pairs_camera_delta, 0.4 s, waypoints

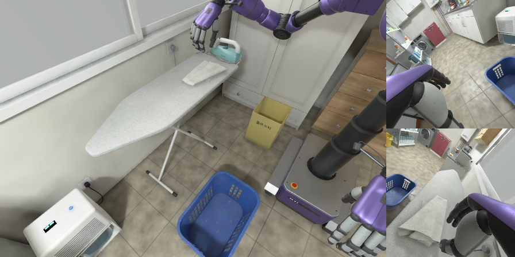R 94 -559 1250, 0 64 77, -73 52 -43, 60, tips 26 39 217, 37 125 219, 7 125 219, -22 126 213, -48 129 191. L 595 364 737, 1 66 75, 62 -59 51, 168, tips 26 18 216, 37 -182 218, 7 -183 219, -22 -184 213, -49 -181 180. Camera 1591, -1 -66 -75

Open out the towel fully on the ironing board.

R: position x=+43 y=+63 z=+36 rotation rx=-6.1 ry=-7.5 rz=-2.9 grip=+1 thumb thumb_x=+0 thumb_y=+0 thumb_z=+0 index index_x=+0 index_y=+0 index_z=+0 middle middle_x=+0 middle_y=+0 middle_z=+0 little little_x=+0 little_y=+0 little_z=+0 | L: position x=+0 y=-1 z=+0 rotation rx=+0.0 ry=-0.1 rz=+0.1 index index_x=+0 index_y=+0 index_z=+0 middle middle_x=+0 middle_y=+0 middle_z=+0
